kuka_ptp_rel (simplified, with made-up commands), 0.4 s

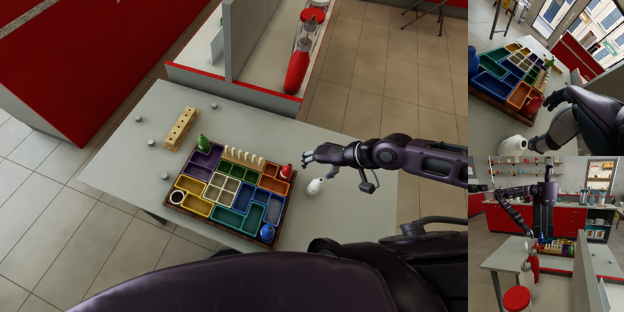R joints 8 87 -48 118 87 -23 -30, 337 -284 145, 1 0 -100, 65 76 0, 56, tips 12 4 105, 20 74 106, 5 74 105, -8 34 55, -18 33 50. Torso joints 846. Base. Camera 114 -14 699, 48 -7 -88, -15 -99 0

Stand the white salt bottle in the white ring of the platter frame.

PTP_REL {A1 -2.47, A2 0.16, A3 -1.63, A4 -3.69, A5 10.54, A6 3.34, A7 -12.95}
